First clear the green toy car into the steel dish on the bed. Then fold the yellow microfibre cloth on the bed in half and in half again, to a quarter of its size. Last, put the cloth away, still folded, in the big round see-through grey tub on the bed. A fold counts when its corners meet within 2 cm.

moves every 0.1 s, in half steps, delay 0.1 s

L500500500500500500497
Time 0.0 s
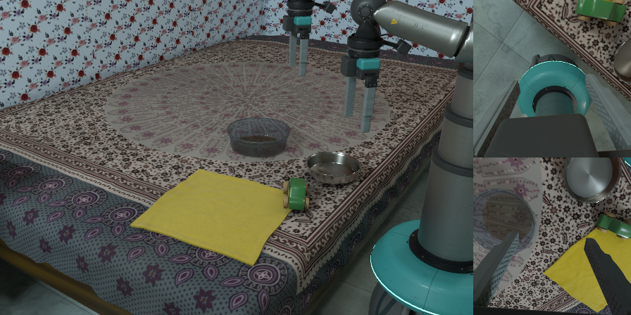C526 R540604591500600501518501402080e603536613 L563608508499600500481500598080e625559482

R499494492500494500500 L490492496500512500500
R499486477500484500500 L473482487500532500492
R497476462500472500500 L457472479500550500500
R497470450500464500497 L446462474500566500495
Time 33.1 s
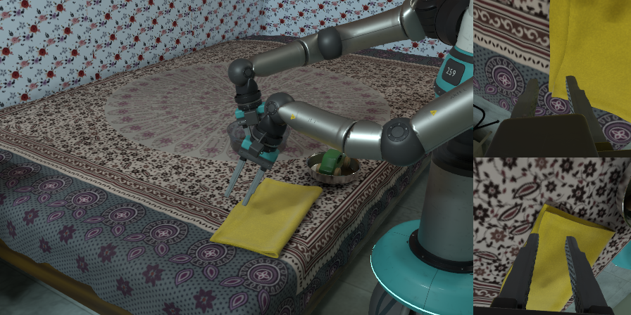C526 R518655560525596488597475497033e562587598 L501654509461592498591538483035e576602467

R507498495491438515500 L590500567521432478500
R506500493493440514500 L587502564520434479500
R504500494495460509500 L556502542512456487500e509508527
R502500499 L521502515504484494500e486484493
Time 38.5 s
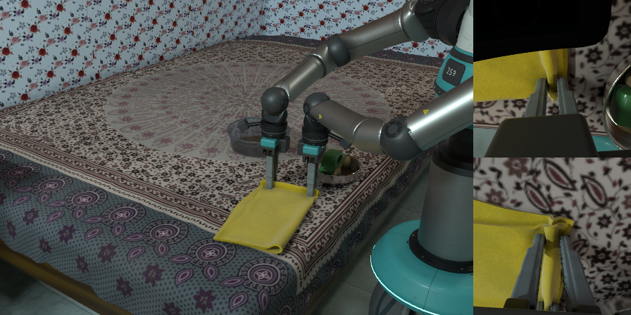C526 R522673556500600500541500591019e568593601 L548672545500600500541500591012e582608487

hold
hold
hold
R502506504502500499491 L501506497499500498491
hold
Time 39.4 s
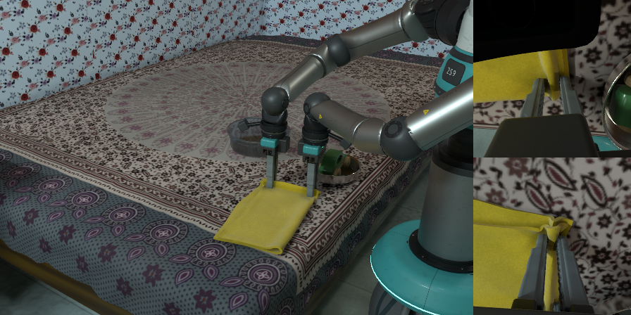C526 R522673556499600500541500591011e568593601 L548672545499600500541500591018e582608487

L502506499500500500495
R502506504
R502506504501502497495 L502506499499500498495
R502508504501502497495 L502506499499500498495
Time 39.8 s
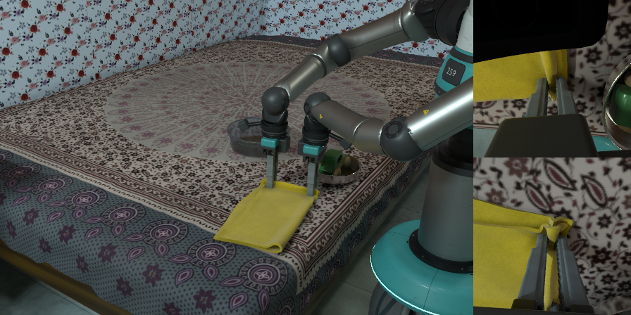C526 R522673556499600500541501591011e568593602 L548672545499600500541500591009e583608487

R502508504
hold
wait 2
R499488498 L498488490504500498500
R495466489 L493468483
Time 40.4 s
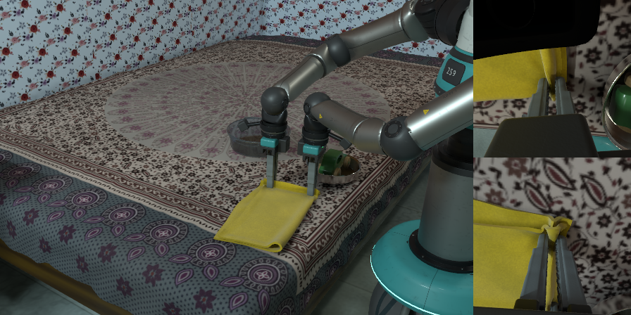C526 R523673556500600500541500591008e568593601 L548672545499600500541501591007e582608487

R489446479501500502500 L488450475506500498500
R487438473 L485440474507500497500
R482436466501500502500 L480438463509500496500
R478438457502502504500 L476440456511502495500
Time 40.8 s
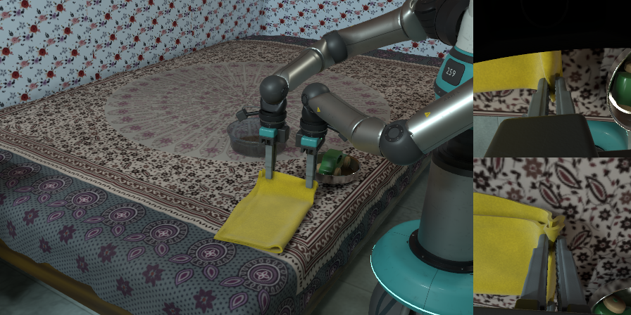C526 R521663552499600500541500591008e566590601 L545663540500600504541496591007e580607480

R474442448502502504500 L471446445513502495500
R471450440502502504500 L468452437515502494500
R466470434502502504500 L465470430519502492500
R466496432502502504500 L465494430519502494500
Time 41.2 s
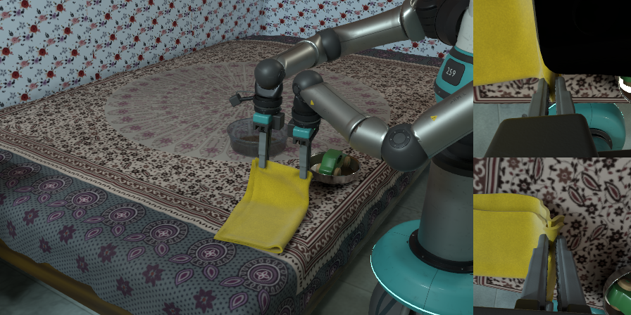C526 R516651542497600501542500591008e559587593 L540652530503599512542487590007e578605467

R466522434502502506500 L466520432519502494500
R471540439502502506500 L469540441519502494500
R473546444 L474546446516502496500
R476544452500500504500 L476542452512502497500
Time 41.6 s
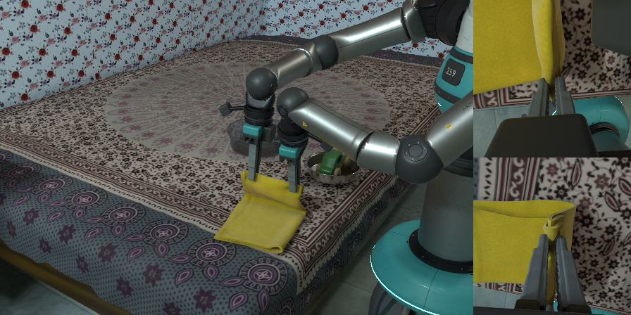C526 R509652528494600503544500590008e554589577 L533652515508596526542473586007e580605456

R479538459 L479536459
R480532463 L482532462502500499500
R484528466 L484528466
R486524471 L486522471
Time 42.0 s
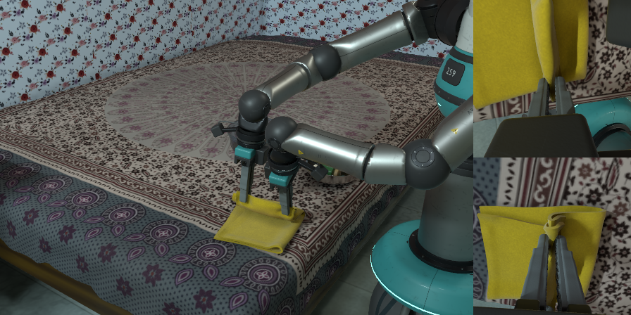C526 R504662517492600503544501590008e553592564 L527662504510594533543466584007e582606453

R491514484 L491514484
hold
hold
hold
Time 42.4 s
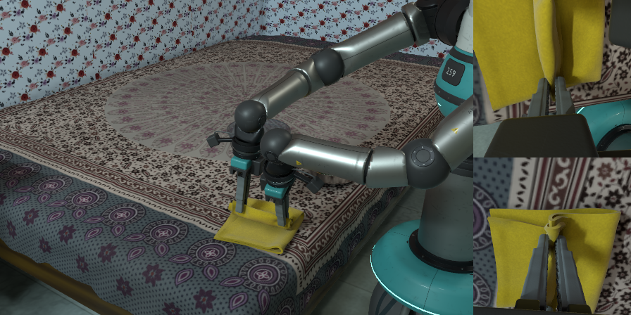C526 R502665513492600503544501590008e553592558 L525665500510594533543466584007e581605453

R498500496
R495500483496502500500 L499500492501500502500
R490502470492500501500 L498502484502498504497
R489506468492500501500 L497506482
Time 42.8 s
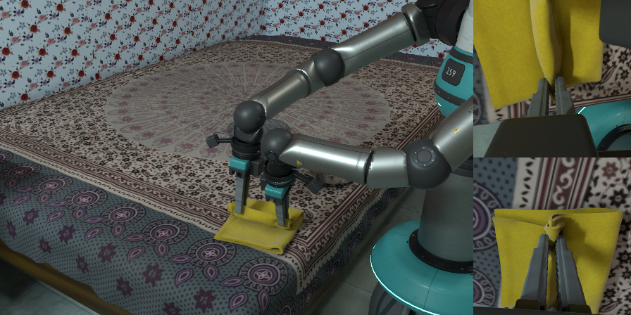C526 R501665510492600501544503590008e553592557 L525665499509594533543466584007e582605452

R490508476494500500509 L497510486501500502509
R494504485 L496506491
R497500493500500500517 L498502494500500500515
R498498496 L498498496
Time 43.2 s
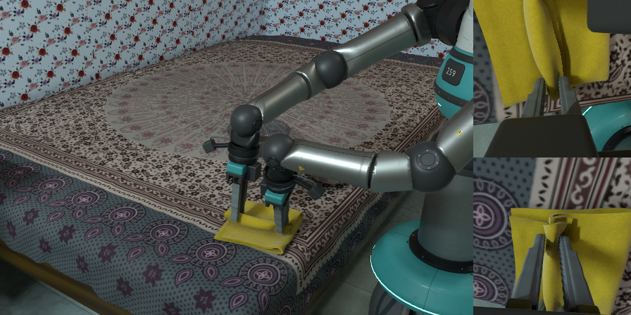C526 R499667506492600497544506590021e554592551 L524666496508594533543467584020e583606451

R498498494498500501509 L498498494500500500510
R495498487495500504500 L493498488501500502500
R490498476492500507503 L488500477502500504503
R483496459486500514500 L483500459500498506500
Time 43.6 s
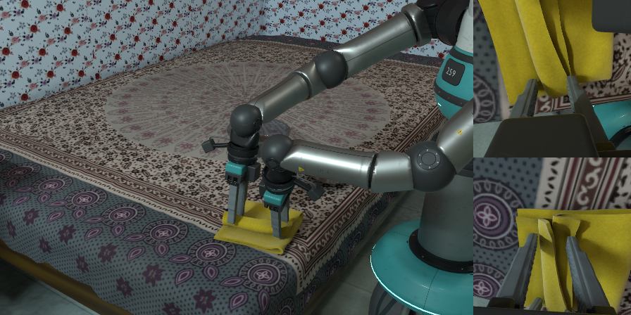C526 R498666504490599495544509589038e554592550 L523666494507594534543467584037e582605450

R479490448480500519500 L481494447501498508500
R488468460486504512500 L486470450499500507500
R506448482494512502504 L502446458495500504500
R538446513499526492500e490488545 L535438453487500501500e523484441
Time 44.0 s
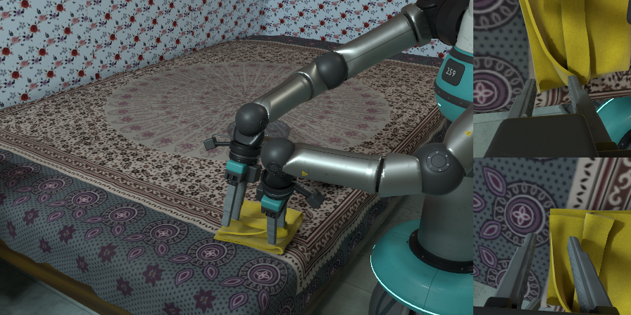C526 R495663495481597486543521587038e554593551 L520663485502594534544469584038e584604445

R569456537502540484510 L562438445481500501505
R584474546504550479500 L575440439477500501500
R587488549505558476509 L580444437474500500500
R587496549506558478500 L580446437472500501497
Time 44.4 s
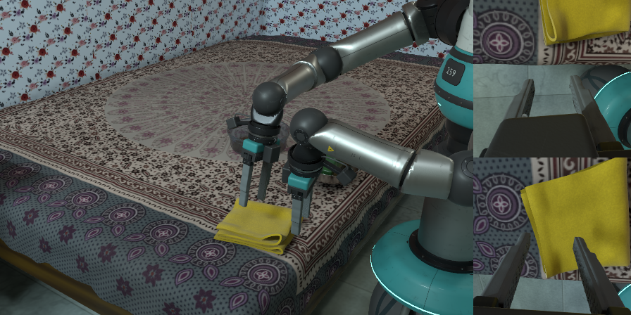C526 R508653501486599491567516572052e553592562 L531649473500598521544481588043e591601431

R581496545508552482505 L573450442476500499500e532458441
R565500536507542484500 L557460455481500497500e522450448
R546500527506530489500 L541472468486500497500e515458463
R526502515503516492500 L522486485493500499500e508478482
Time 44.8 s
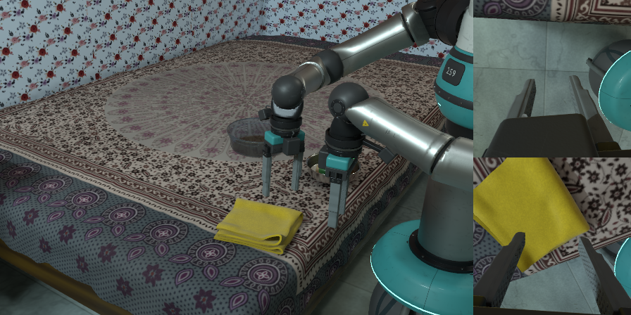C526 R524652510497600498591504542064e556596571 L547639461499600503544497590040e599593418

hold
L502500499
L500500500
hold
R500500500
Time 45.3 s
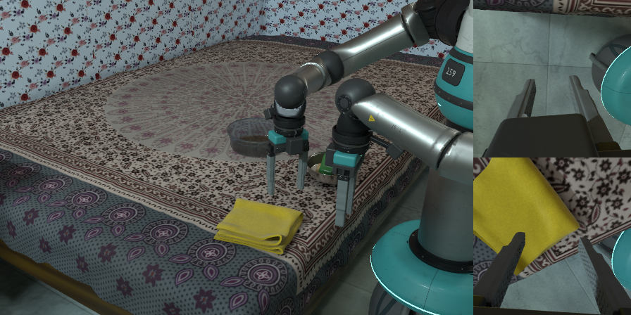C526 R527652512500600500594500535064e557597573 L550637459500600500544500590040e600590415

R500502500
R499520498
R500542496
R500558496502500499500
R500562494
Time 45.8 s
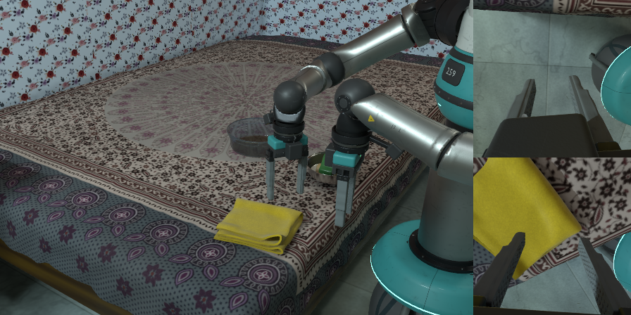C526 R527657512500600500594500535064e558599572 L550637459500600500544500590040e600590416

R498554496
R500542500
R500524500
hold
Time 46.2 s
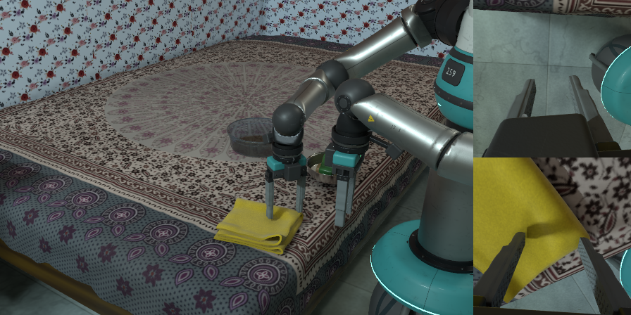C526 R527668511500600501594499535064e560603569 L550637459500600500544500590040e600590416

hold
hold
R500502500
R500506500
R500508500
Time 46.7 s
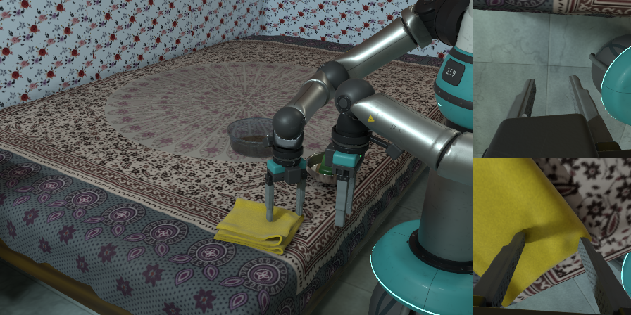C526 R527670511500600500594500535064e560603569 L550637459500600500544500590040e600590416

R500508500500498500500
R500510500
R500510500
R497508499500500500490
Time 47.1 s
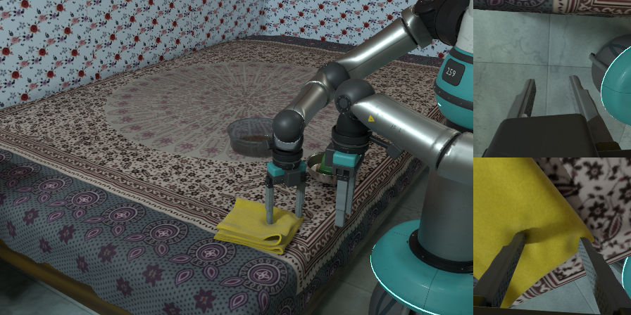C526 R527671511500600500593500536064e560604569 L550637459500600500544500590040e600590416

R495506498
R492506497500500500490
R492506497500500500490
R490508497500500500490
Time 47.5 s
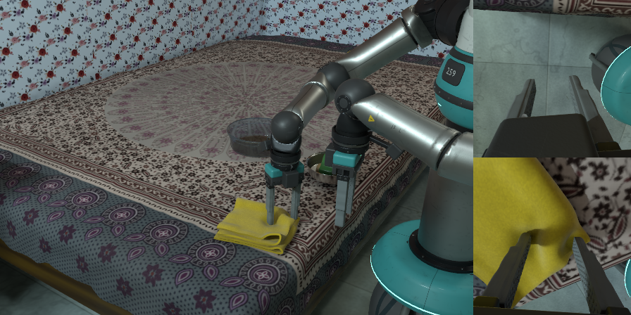C526 R526672510500600500593500536047e560603568 L550637459500600500544500590040e600590416

R490508497500500500490
R490506497500500500490
R492508497502500499490
R490508497502500499490
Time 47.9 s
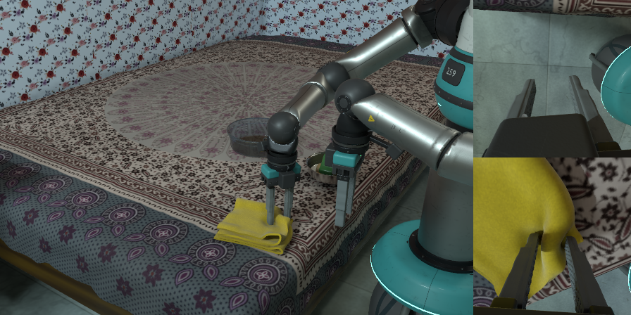C526 R524672509499600500593500536028e560603566 L550637459500600500544500590040e600590416

R490508497499500498490
R492508497500500500490
R495508498500500500490
R496506500500500500492
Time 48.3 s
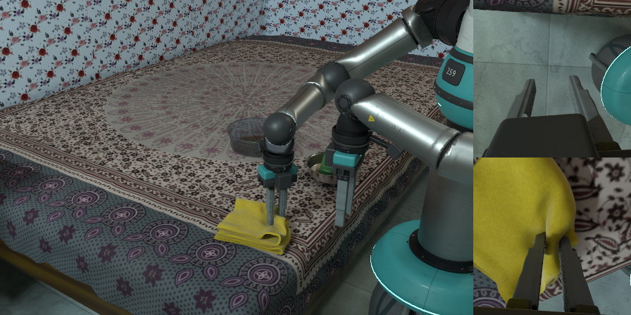C526 R522672509500600501593500536014e559602564 L550637459500600500544500590040e600590416

R498508501500500500493
R500508500500500500493
R500508500500500500494
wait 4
R496482500
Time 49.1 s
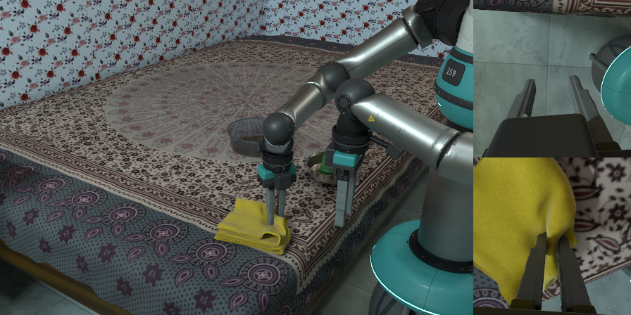C526 R522672509500600501593500536013e559602563 L550637459500600500544500590040e600590416

R490460497499500503500
R487438495497498503500
R485422495497498503500
R484414493497498503500
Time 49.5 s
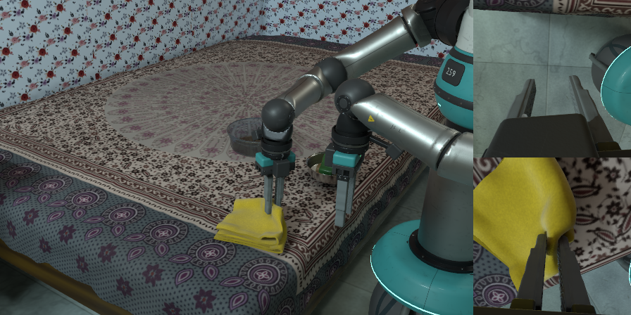C526 R520662508498600499593502537012e557600565 L550637459500600500544500590040e600590416

R483414496497498503500
R484416502500498504500
R484416513500498504500
R484420528497498503500
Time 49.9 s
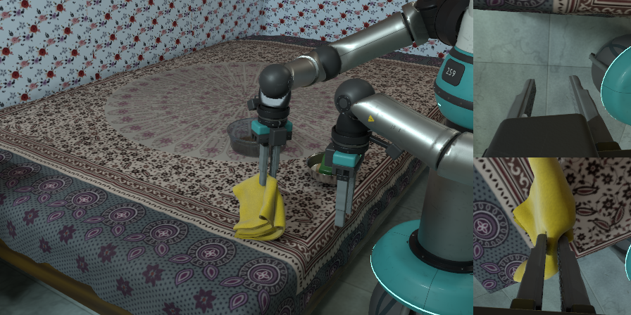C526 R516643508495600498592506538012e553593567 L550637459500600500544500590040e600590416

R482426546496498506500
R482436561496498506500
R484444571498496505500
R484448578498496505500
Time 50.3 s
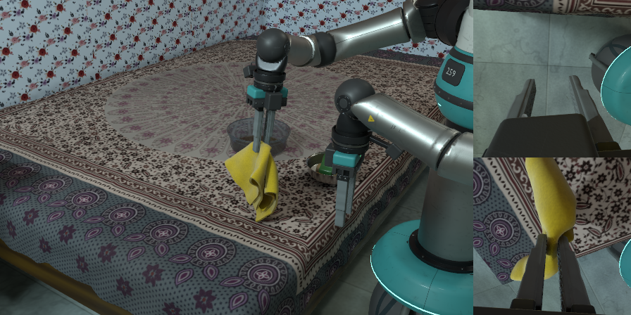C526 R512628519491599495592511539012e552586575 L550637459500600500544500590040e600590416

R485450580496498506500
R485452580496498506500
R485454580498498505500
R484460582498498505500
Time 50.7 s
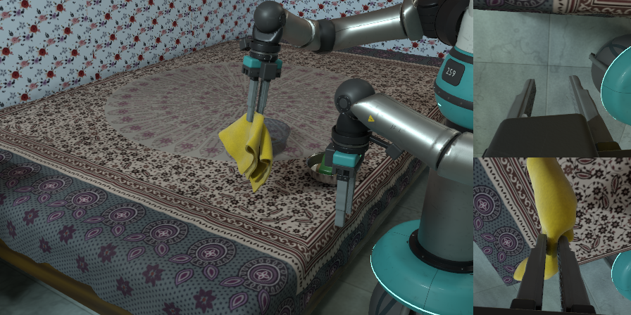C526 R509618534487599492590515540012e555581590 L550637459500600500544500590040e600590416

R483466585497496508500
R485476584497496508500
R484486582499498507500
R483494585498498505500
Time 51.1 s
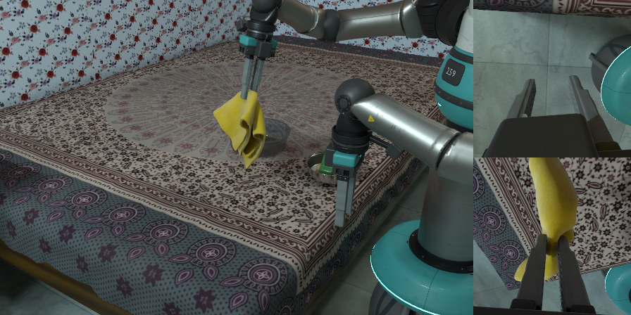C526 R505610554482598490588521542012e561577602 L550637459500600500544500590040e600590416

R483498585496498506500
R485502584497498508500
R485502584497498508500
R482502583497498508500
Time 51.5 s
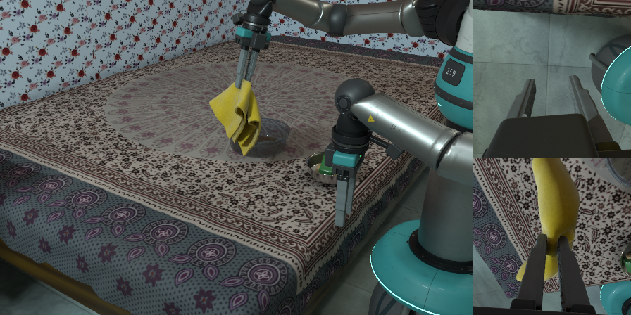C526 R502610573478597487587525543012e569575612 L550637459500600500544500590040e600590416

R482502583499498507500
R483502585499498507500
R485502584498498505500
R484502582496498506500
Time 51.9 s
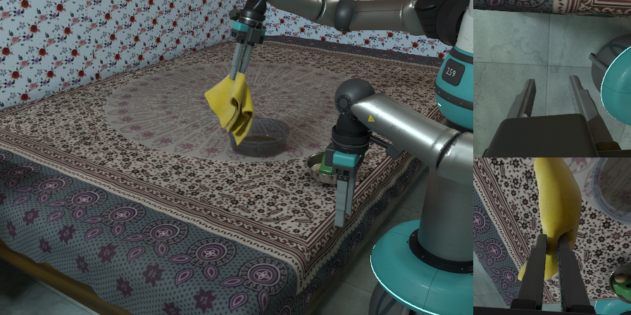C526 R498611592475596485585530544012e575573618 L550637459500600500544500590040e600590416

R484502582497498508500
R486502573499498507500
R489502557500498504500
R492500529
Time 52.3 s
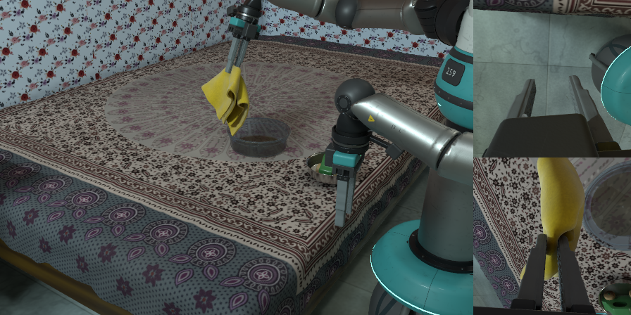C526 R495611608471594482583534544012e578572620 L550637459500600500544500590040e600590416

R497500510e503492503
hold
hold
hold
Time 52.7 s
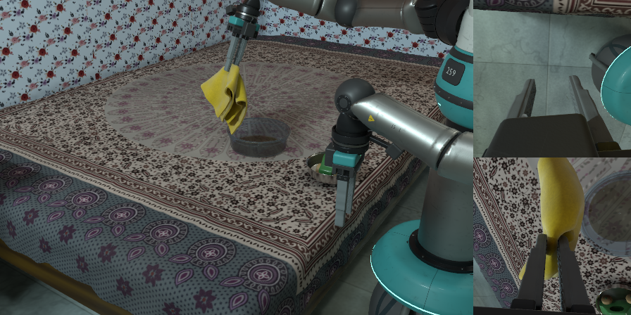C526 R495611611471594483583534544012e578570620 L550637459500600500544500590040e600590416

hold
hold
R498520494499500503500
R498540490
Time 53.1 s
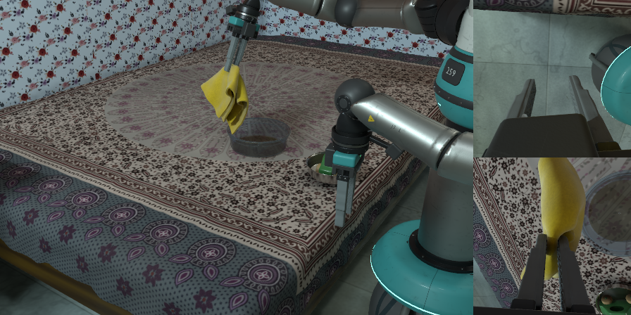C526 R495612611471594483583534544012e578570620 L550637459500600500544500590040e600590416

R500554489
R504558494
R513558501500498500500
R523550508501498497500
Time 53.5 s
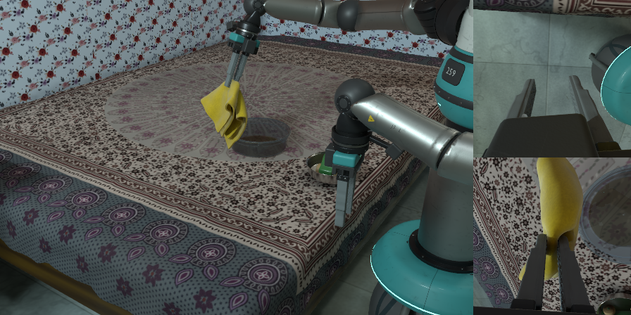C526 R495622609470594483583534544012e580574620 L550637459500600500544500590040e600590416

R529546512501500497500
R531546518503500497500
R531544518503500497500
R533544517500500496500
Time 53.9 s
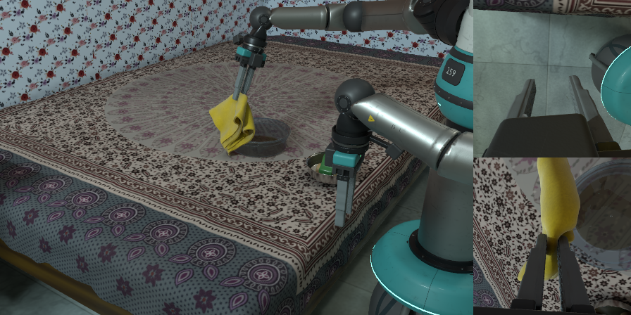C526 R501634612473595484584531545012e584575623 L550637459500600500544500590040e600590416

R533544517500500496500
R531542518503500497500
R533542517503498497500
R533542517503498497500
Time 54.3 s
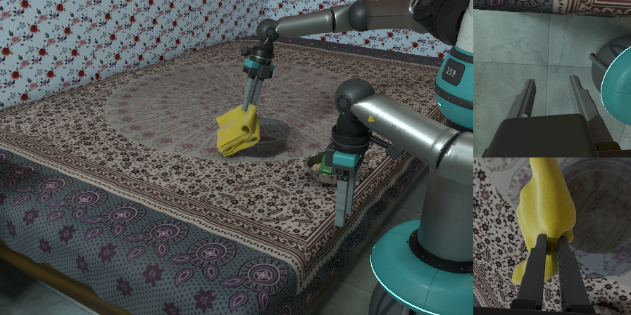C526 R508643616476596486585528545012e589574625 L550637459500600500544500590040e600590416

R533538517502500495500
R531534518502500495500
R531532518502500495500
R533532517502500495500
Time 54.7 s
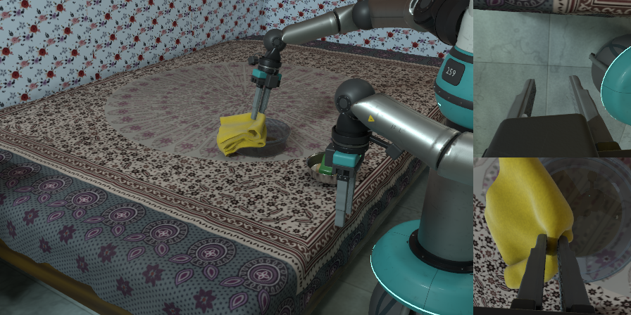C526 R515652620479597487585525546012e592573627 L550637459500600500544500590040e600590416

R533532517503500497500
R534532519505500496500
R534532519504500494500
R533530517502500495500
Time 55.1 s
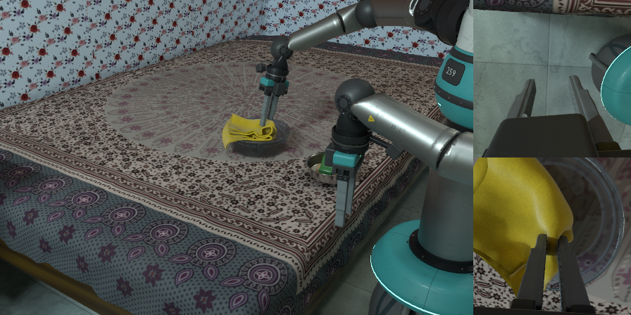C526 R522659624482598489586521546012e595572628 L550637459500600500544500590040e600590416

R533528517502500495500
R528524515
R516514508501498497500
hold
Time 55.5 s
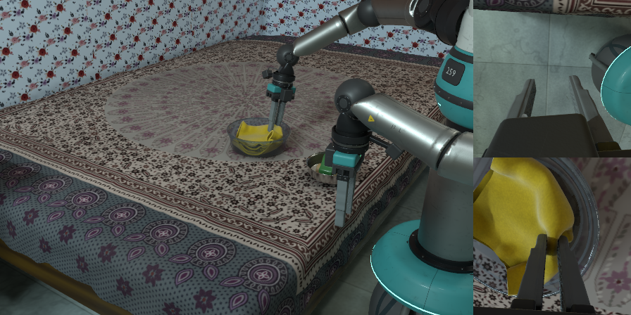C526 R528664627484598490587518547012e596572629 L550637459500600500544500590040e600590416

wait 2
R500500500500500500514
R500500500500500500524
R500498500
R500492500
R501476497502500499500
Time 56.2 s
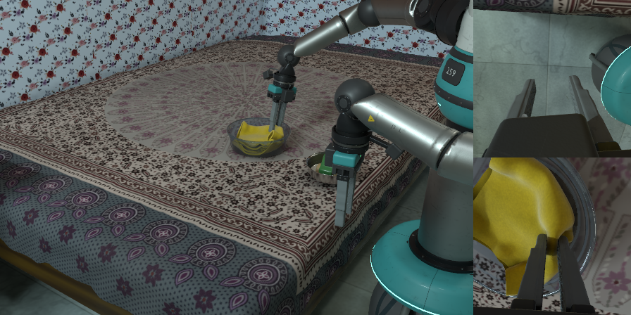C526 R529664627484598490586519547012e596571629 L550637459500600500544500590040e600590416

R501458493
R504446490
R508442488499500498507
R515438483502500495500
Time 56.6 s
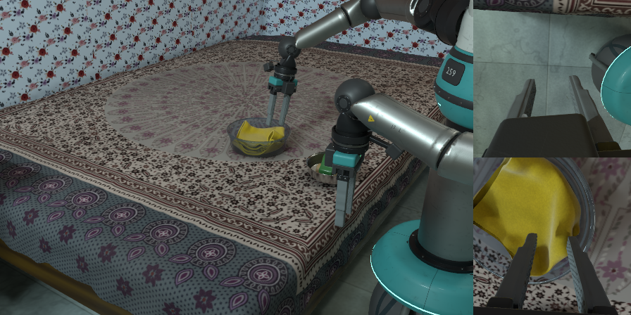C526 R529656626484598491586518547036e598565630 L550637459500600500544500590040e600590416

R523436478503500492511
R536434472504500490500
R543432467508500488513e522454502
R546430464507500486500
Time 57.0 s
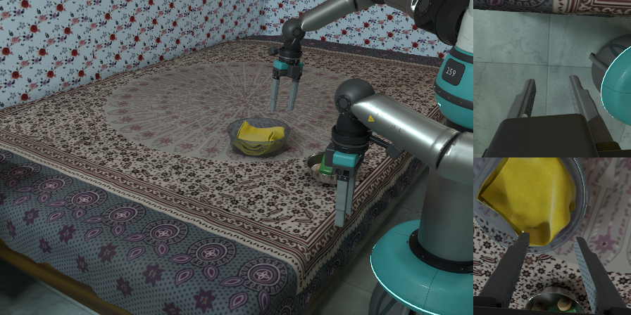C526 R534642621489599494587512547054e602555631 L550637459500600500544500590040e600590416

R545434467507500486507
R537448474506500489500 L500500500
R527462480503500492500
R513480488500500496500
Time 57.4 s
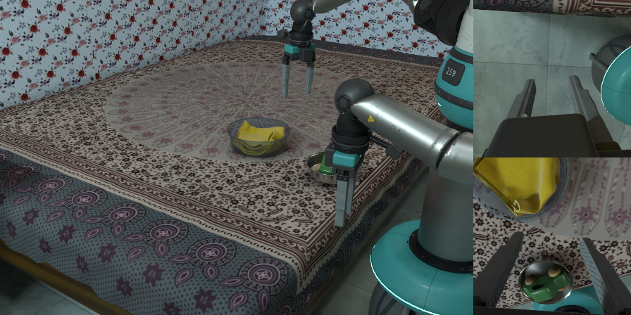C526 R544628614498600500588502548070e606546631 L550637459500600500544500590040e600590416

hold
hold
hold
hold
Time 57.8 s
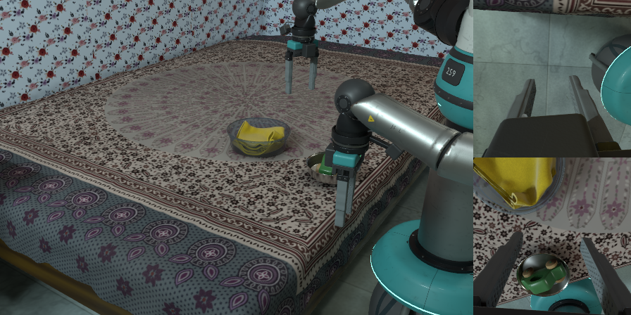C526 R545626613500600500588500548070e607545631 L550637459500600500544500590040e600590416

hold
hold
hold
hold
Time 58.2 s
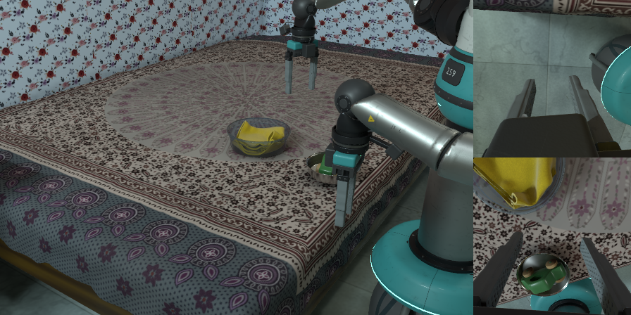C526 R545626613500600500588500548070e607545631 L550637459500600500544500590040e600590416

hold
hold
hold
hold
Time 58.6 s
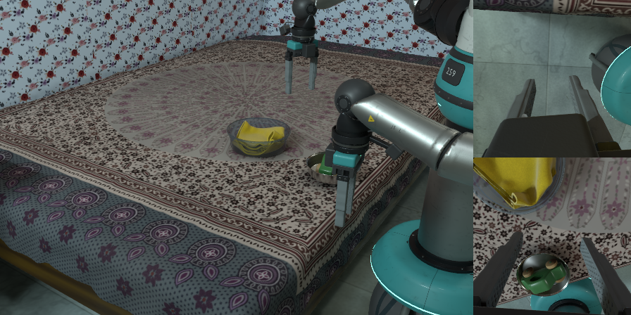C526 R545626613500600500588500548070e607545631 L550637459500600500544500590040e600590416

done
